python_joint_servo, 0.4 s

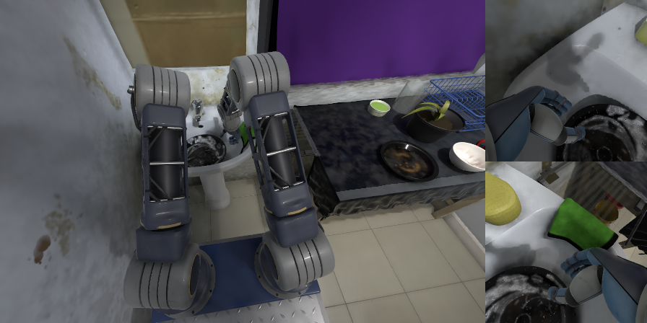R joints -9 44 2 99 -13 25 118, 756 -23 817, 25 57 -78, 5 -81 -58, 36, tips 13 16 104, 18 64 105, 4 65 105, -10 66 102. L joints -10 48 -32 99 48 33 46, 756 220 817, 25 -57 -78, -5 -81 58, 37, tips 13 -14 104, 17 -64 105, 4 -64 105, -10 -66 102. Torso joints 480. Camera 136 -10 1462, 59 -8 -81, -14 -99 0
right.servo_j([-0.163, 0.759, 0.033, 1.733, -0.229, 0.434, 2.063])
right.gripper.move(0.036)
right.move_thumb(0.013, 0.016, 0.104)
right.move_index(0.018, 0.064, 0.105)
right.move_middle(0.004, 0.065, 0.105)
right.move_ring(-0.010, 0.066, 0.102)
left.servo_j([-0.177, 0.845, -0.556, 1.719, 0.844, 0.568, 0.810])
left.gripper.move(0.037)
left.move_thumb(0.013, -0.014, 0.104)
left.move_index(0.017, -0.064, 0.105)
left.move_middle(0.004, -0.064, 0.105)
left.move_ring(-0.010, -0.066, 0.102)
torso.move(0.480)

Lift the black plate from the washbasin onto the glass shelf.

right.servo_j([-0.164, 0.794, 0.028, 1.725, -0.208, 0.412, 2.091])
right.gripper.move(0.038)
right.move_thumb(0.013, 0.014, 0.104)
right.move_index(0.018, 0.065, 0.104)
right.move_ring(-0.010, 0.065, 0.102)
left.servo_j([-0.177, 0.884, -0.558, 1.710, 0.898, 0.566, 0.816])
left.gripper.move(0.038)
left.move_index(0.017, -0.065, 0.105)
left.move_middle(0.004, -0.065, 0.105)
left.move_ring(-0.010, -0.065, 0.102)
